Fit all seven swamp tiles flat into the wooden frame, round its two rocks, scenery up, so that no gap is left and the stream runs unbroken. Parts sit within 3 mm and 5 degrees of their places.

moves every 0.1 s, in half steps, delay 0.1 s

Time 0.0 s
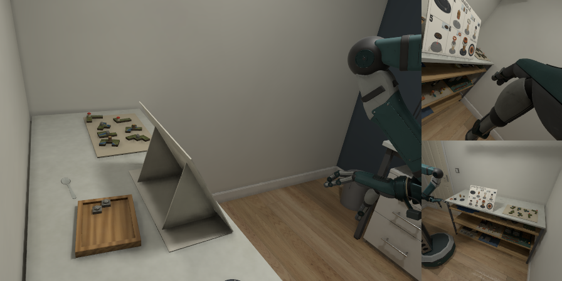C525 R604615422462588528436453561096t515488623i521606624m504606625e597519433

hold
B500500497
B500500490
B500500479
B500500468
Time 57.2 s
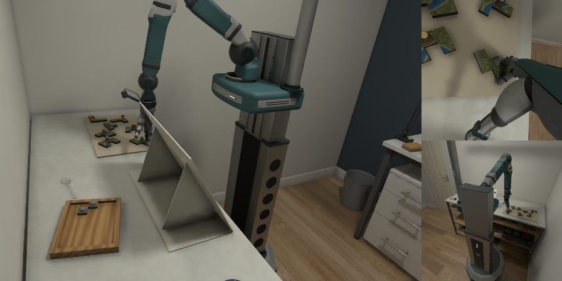C525 R440630524490580441514560579096t515488623i527643597m504607625e468486535

R515496503500470500500
R521492502500462500500
R523482504500462500500
R519472505500468500500
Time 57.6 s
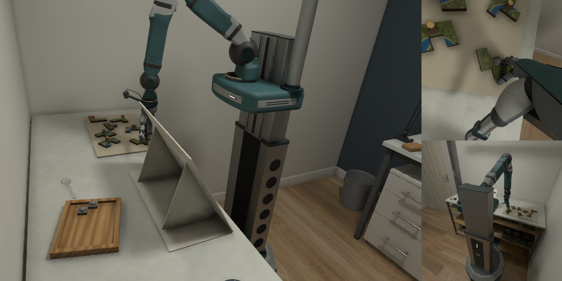C525 R443630524501580440500560580096t515488623i526643597m504607625e469485536

R513462506500470500500
R512460508500468500500
R509472517500454500500
R513488526500438500500
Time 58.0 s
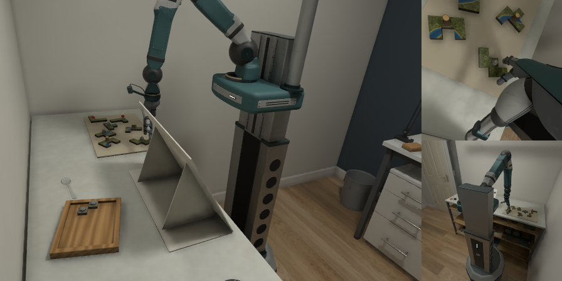C525 R447624525512580441484560578096t515488623i526643597m504607625e474479538

R513498536500426500500
R514500542500422500500
R511500547500422500500
R507500550500422500500
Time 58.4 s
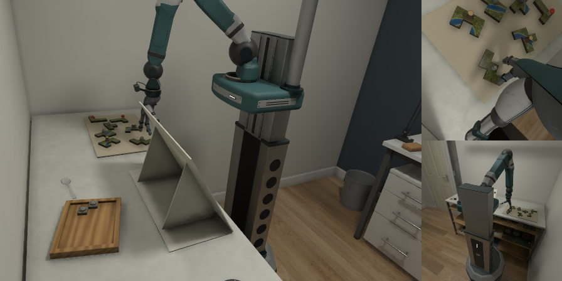C525 R451621533540580455447560560096t515488623i526643597m504607625e474478543

R498500555500420498500
R490500559500420498500
R484500558500420500500
R480500557500420500500
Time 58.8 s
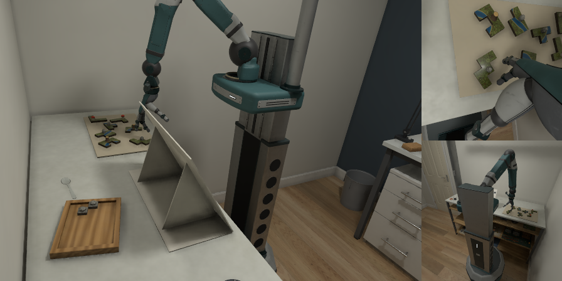C525 R451621545558580483424561523096t515488623i526643597m504607625e473479550

R476498557500420500500
R470498560500418500500
R466496559500416500500
R460496558500414500500
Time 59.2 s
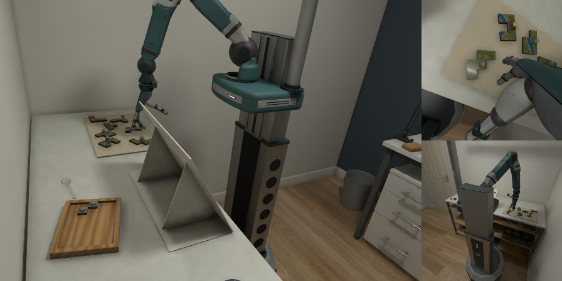C525 R447621558558580517423560478096t515488623i526643597m504607625e472481555

R455496553500414500500
R452498549500414500500
R445500545500410500500
R440502539500408500500
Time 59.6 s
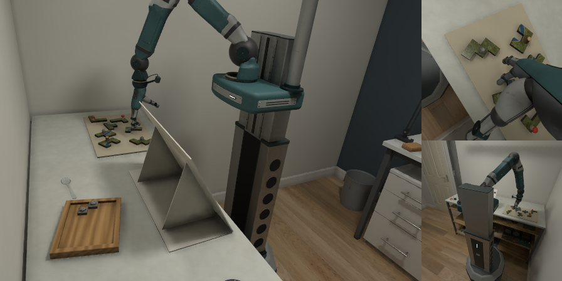C525 R437620570539580547450560438096t515488623i526643597m504607625e470483559

R435502532500408500500
R429502525500408502500
R430500515500406502500
R432500508500406500500
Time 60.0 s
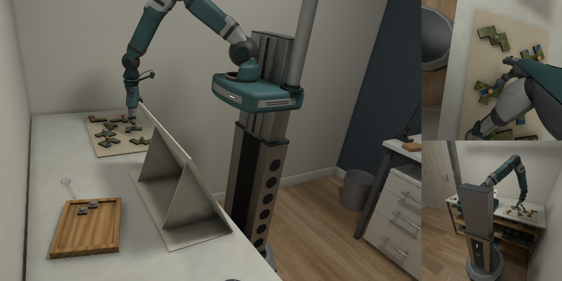C525 R422621578503580560497560420096t515488623i526643597m504607625e466488560

R437498501500404500500
R440500495500404500500
R445500488500408502500
R452500484500414502500
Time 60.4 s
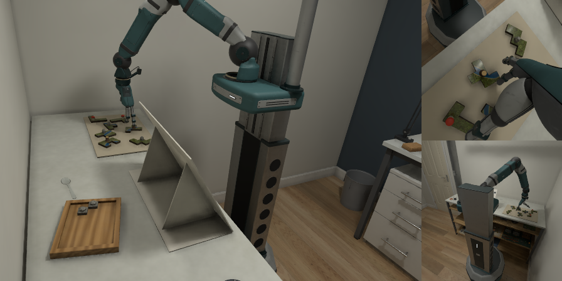C525 R408621578465580548548560436096t515488623i526643597m504607625e463492560

R465500486500434502500
R480500489500456500500
R493500495500478500500
R498500498
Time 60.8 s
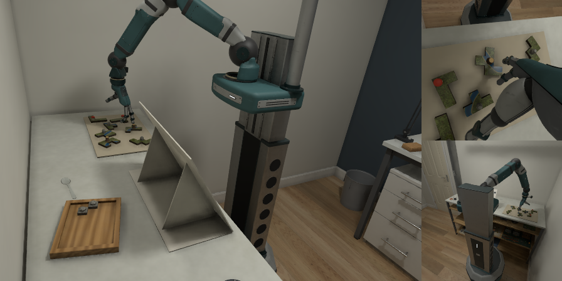C525 R399621574446580526572560465096t515488623i526643597m504607625e462494559

hold
hold
R500508500
R500516500
R500530500
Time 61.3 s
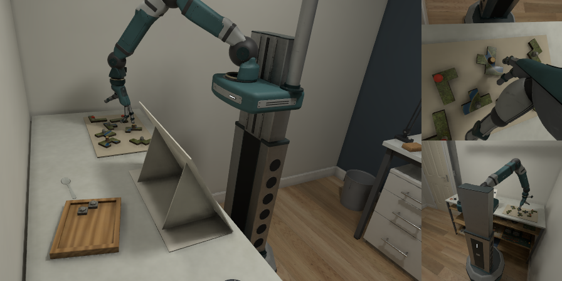C525 R399621574445580524573560468096t515488623i526643597m504607625e462495559

R500538502500502500500
R503538504500508500500
R505532507500516500500
R509518519500534500500
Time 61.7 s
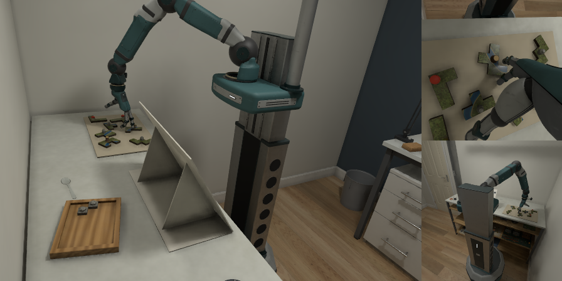C525 R399628574446580526572560466096t515488623i526643597m504607625e459499559

R514506530500552500500
R519498535500568500500
R525498536500574500500
R526500534500576500500
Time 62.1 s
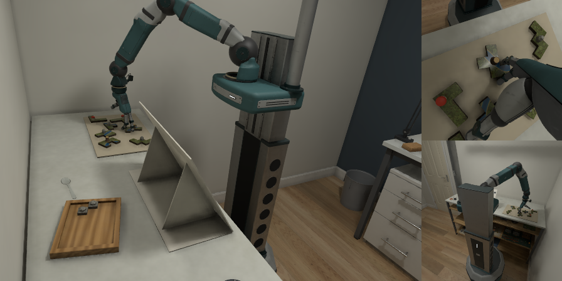C525 R402630580457580542557560444096t515488623i526643597m504607625e459501562

R528500531500576500500
R530500529500578500500m499500500
R533500524500576500500
R534500520500576500500
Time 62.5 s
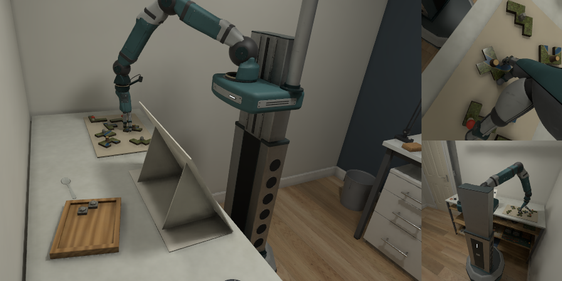C525 R409630587485580558520560423096t515488623i526643597m504607625e460501566

R535498516500576500500
R536498510500576500500m501500500
R537498503500574500500
R538500497500572500500
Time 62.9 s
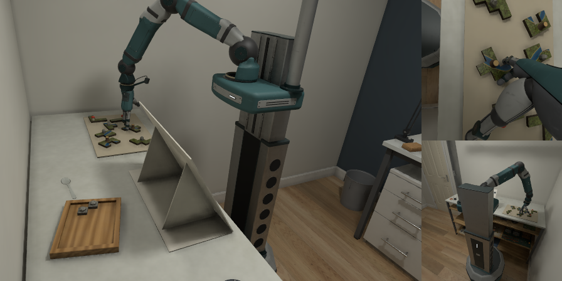C525 R418630591517580558477560424096t515488623i526643597m504607625e461499569

R537500493500574500500
R539500489500572500500
R536500485500572500500
R533500482500572498500
